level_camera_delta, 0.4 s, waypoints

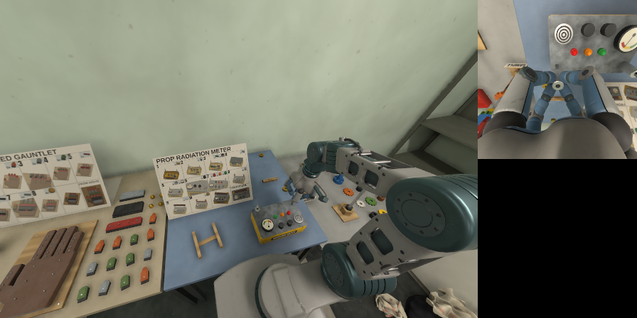R 248 578 402, -5 99 9, -87 -9 48, 15, tips 0 -17 157, 18 0 157, 0 17 157, -16 0 157. Base. Camera 725, 0 68 74, 100 0 0

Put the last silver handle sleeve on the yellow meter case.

R500532499500500500486t500513493i478500487m503479488r519500489 B500500500
